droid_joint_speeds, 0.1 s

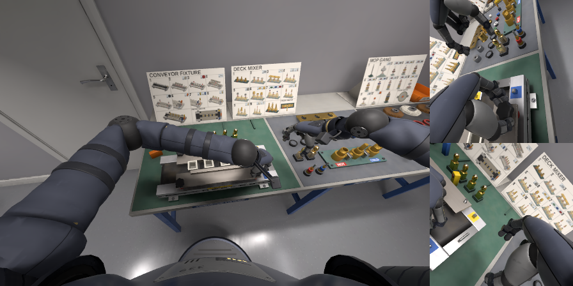R joints 90 82 -96 121 75 -49 20, 476 -309 171, 0 0 -100, 91 42 0, 68, tips 15 5 124, 23 89 125, 7 88 126, -10 40 66, -21 39 60. L joints 78 5 -96 106 45 -63 57, 400 -167 107, 2 -1 -100, -59 81 -2, 27, tips 17 -24 124, 24 -66 126, 7 -66 125, -10 -42 56, -22 -41 51. Torso joints 698. Base. Head 0 50. Camera 127 0 602, 64 0 -77, 0 -100 0

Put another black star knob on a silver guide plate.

[0.00, 0.01, 0.00, 0.00, 0.01, 0.01, -0.01, 0.29, 0.000, 0.000, 0.000, 0.000, 0.000, 0.000, 0.000, 0.000, 0.000, 0.000, 0.000, 0.000, 0.000, 0.000, 0.000, 0.00, -0.01, 0.00, -0.01, 0.00, 0.00, 0.00, 0.87, -0.001, 0.020, 0.009, 0.000, 0.000, 0.000, 0.000, 0.000, 0.000, 0.000, 0.000, 0.000, 0.000, 0.000, 0.000, 0.000, 0.000, 0.000, 0.00, 0.00, 0.00]
